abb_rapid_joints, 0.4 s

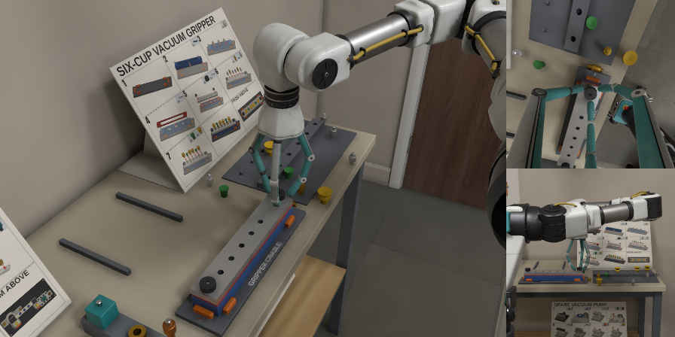R joints 116 70 -107 135 94 -86 -103, 464 -284 65, 1 0 -100, -97 23 -1, 34, tips 0 -23 200, 20 12 200, -20 12 199. Torso joints 256. Base. Camera 149 382 659, 39 -71 -59, -88 -47 -2
MoveAbsJ [115.7,70.0,-107.5,134.9,93.5,-85.6,-102.9], vmax, fine, tool0;
g_MoveTo 33.6;
Set_thumb [0.0,-23.3,199.5];
Set_index [19.9,12.0,199.7];
Set_middle [-19.9,11.8,199.5];
Set_torso [256.0];
Set_base [0.0,0.0,0.0];

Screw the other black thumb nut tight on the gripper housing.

MoveAbsJ [115.5,70.0,-107.1,135.3,93.1,-85.9,-159.1], vmax, fine, tool0;
g_MoveTo 33.4;
Set_index [19.2,11.6,199.7];
Set_middle [-20.0,11.3,199.4];
Set_torso [255.0];
Set_base [0.0,0.1,0.0];
